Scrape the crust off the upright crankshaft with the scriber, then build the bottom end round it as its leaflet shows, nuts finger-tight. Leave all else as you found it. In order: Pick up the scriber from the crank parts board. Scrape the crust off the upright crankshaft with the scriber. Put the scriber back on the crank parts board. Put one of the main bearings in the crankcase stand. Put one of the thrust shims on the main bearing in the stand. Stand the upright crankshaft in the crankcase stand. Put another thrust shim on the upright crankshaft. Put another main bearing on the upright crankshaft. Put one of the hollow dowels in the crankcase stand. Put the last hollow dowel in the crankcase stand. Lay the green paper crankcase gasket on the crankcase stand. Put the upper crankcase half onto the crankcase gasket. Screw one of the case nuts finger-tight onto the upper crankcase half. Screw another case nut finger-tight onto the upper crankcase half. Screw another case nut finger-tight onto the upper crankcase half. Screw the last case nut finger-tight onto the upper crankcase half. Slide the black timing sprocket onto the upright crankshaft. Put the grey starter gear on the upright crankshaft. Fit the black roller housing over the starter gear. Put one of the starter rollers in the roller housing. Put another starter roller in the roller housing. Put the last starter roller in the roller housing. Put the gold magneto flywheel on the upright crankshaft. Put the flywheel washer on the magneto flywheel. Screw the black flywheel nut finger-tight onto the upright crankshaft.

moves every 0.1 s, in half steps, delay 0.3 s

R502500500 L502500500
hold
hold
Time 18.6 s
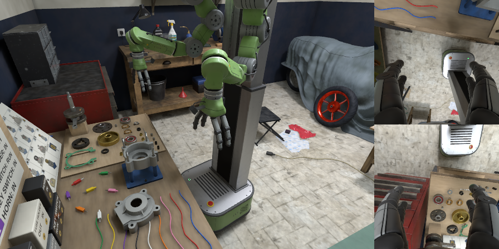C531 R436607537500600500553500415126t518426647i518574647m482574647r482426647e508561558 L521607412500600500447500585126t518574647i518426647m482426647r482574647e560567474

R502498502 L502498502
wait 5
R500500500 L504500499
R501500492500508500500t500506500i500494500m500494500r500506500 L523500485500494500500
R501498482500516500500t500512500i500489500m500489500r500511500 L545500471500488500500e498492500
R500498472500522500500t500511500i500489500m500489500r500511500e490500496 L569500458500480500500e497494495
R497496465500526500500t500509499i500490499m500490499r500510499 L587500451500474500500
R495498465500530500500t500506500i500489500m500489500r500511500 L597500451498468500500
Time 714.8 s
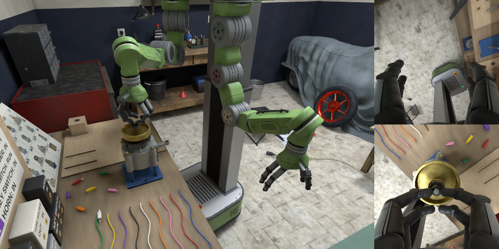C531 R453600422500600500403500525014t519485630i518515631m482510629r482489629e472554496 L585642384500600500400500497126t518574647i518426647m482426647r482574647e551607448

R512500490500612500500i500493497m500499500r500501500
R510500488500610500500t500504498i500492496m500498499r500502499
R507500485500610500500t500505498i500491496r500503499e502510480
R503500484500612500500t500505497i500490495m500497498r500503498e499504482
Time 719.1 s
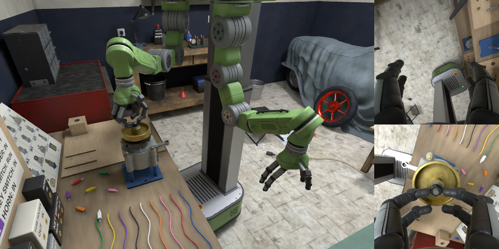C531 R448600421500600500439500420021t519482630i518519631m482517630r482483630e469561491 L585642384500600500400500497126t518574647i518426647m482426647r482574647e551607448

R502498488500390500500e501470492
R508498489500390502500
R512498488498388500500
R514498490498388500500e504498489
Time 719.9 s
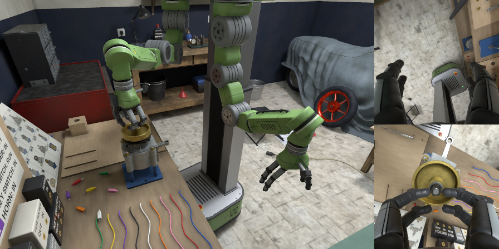C531 R449600414500600500581500442021t519482630i518518631m482518630r482483630e469552488 L585642384500600500400500497126t518574647i518426647m482426647r482574647e551606448

R517498507498388500500e509504504
R516498511500388500500e509506506
R516500515500388500500e509504508
R513498517500388500500e508506512
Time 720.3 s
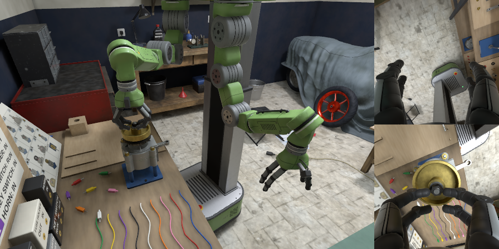C531 R452600413500600500598500518021t519482630i518518631m482518630r482483630e471552487 L585642384500600500400500497126t518574647i518426647m482426647r482574647e551607448

R509498518500388500500e506502513
R505498519500388500500e504502513
R503500519500390500500e504506513
R500500520500390500500e502504513
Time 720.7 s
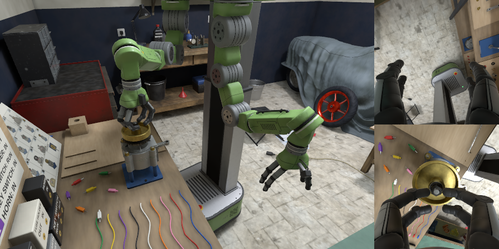C531 R456600415500600500555500583021t519482630i518518631m482518630r482483630e473554489 L585642384500600500400500497126t518574647i518426647m482426647r482574647e551606448

R496498520500388500500e500502512
R490498519500386500500e498502512
R489500516500388500500e496500509
R487498514500388500500e497498508
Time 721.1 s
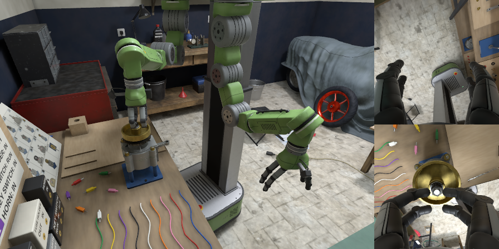C531 R456600419500600500478500598021t519482630i518518631m482518630r482483630e473555493 L585642384500600500400500497126t518574647i518426647m482426647r482574647e551606448

R488498512500396500500e495496505
R491498506500434500500 Le503508496
R497498504500474500500
hold
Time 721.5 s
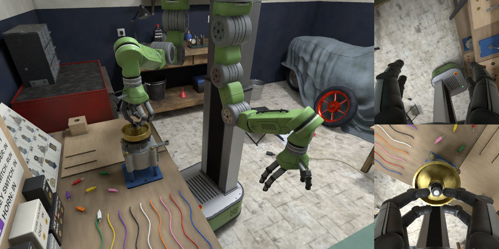C531 R454600422500600500414500551021t519482630i518518631m482518630r482483630e473555495 L585642384500600500400500497126t518574647i518426647m482426647r482574647e551606448

hold
R499500504
hold
R499500504
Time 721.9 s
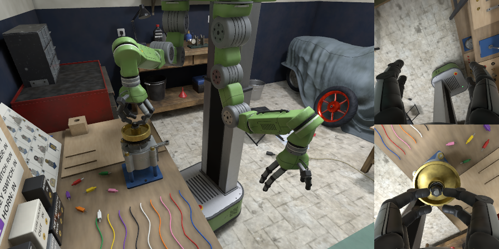C531 R453600422500600500403500524021t519482630i518518631m482518630r482483630e472554495 L585642384500600500400500497126t518574647i518426647m482426647r482574647e551607447

R499500506
hold
hold
R502498502
